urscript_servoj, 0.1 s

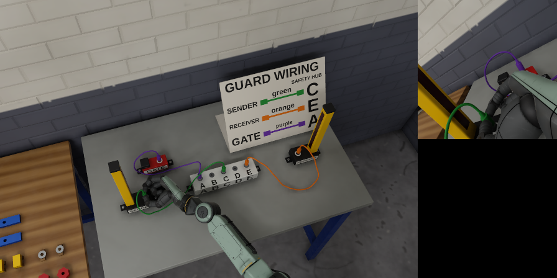R joints 27 27 61 55 -26 18, 827 -228 52, 77 53 -35, 56 -83 -1, 1, tips 24 41 129, 25 69 131, 8 54 76, -13 51 67. Torso joints 650. Base. Camera 343 185 1376, 24 -47 -85, -89 -45 -1
servoj([0.4687, 0.4676, 1.0580, 0.9667, -0.4551, 0.3211])
rq_move(253)
set_thumb([0.024, 0.041, 0.129])
set_index([0.025, 0.069, 0.131])
set_middle([0.008, 0.054, 0.076])
set_ring([-0.013, 0.051, 0.067])
set_torso([0.650])
set_base([0.000, 0.000, 0.0000])

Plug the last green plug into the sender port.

servoj([0.4732, 0.4658, 1.0607, 0.9615, -0.4621, 0.3228])
rq_move(252)
set_thumb([0.024, 0.040, 0.129])
set_index([0.024, 0.069, 0.131])
set_middle([0.008, 0.054, 0.075])
set_ring([-0.013, 0.051, 0.068])
set_base([0.000, 0.000, 0.0003])
